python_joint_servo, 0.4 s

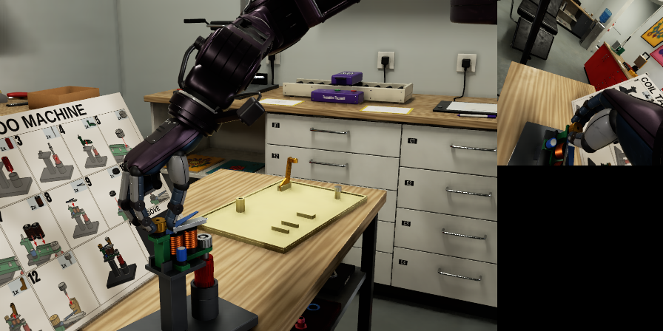R joints 60 16 -89 92 28 -65 65, 500 77 169, 0 1 -100, 93 37 0, 12, tips 12 27 104, 20 50 105, 6 52 105, -8 35 48, -18 35 43. Torso joints 888. Base. Camera 435 683 402, -6 -96 -27, -100 7 0
arm.servo_j([1.048, 0.273, -1.551, 1.606, 0.484, -1.141, 1.140])
arm.gripper.move(0.012)
arm.move_thumb(0.012, 0.027, 0.104)
arm.move_index(0.020, 0.050, 0.105)
arm.move_middle(0.006, 0.052, 0.105)
arm.move_ring(-0.008, 0.035, 0.048)
arm.move_little(-0.018, 0.035, 0.043)
torso.move(0.888)
base.move(0.000, 0.000, 0.000)

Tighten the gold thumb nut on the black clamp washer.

arm.servo_j([1.033, 0.235, -1.542, 1.591, 0.435, -1.255, 1.270])
arm.gripper.move(0.000)
arm.move_thumb(0.013, 0.036, 0.101)
arm.move_index(0.018, 0.045, 0.103)
arm.move_middle(0.005, 0.046, 0.103)
arm.move_ring(-0.009, 0.036, 0.047)
arm.move_little(-0.018, 0.034, 0.043)
torso.move(0.890)
